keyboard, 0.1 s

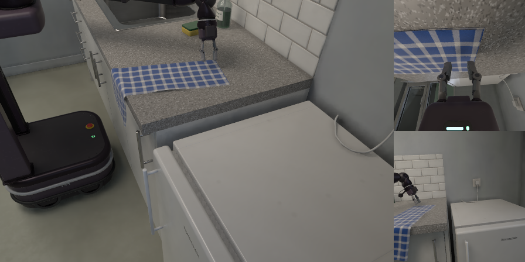R 57 523 974, 10 91 -39, 97 0 24, 30. Camera 1473, 2 66 75, 100 -3 0

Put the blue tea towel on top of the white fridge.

> d1 f4 s2 i5 j1
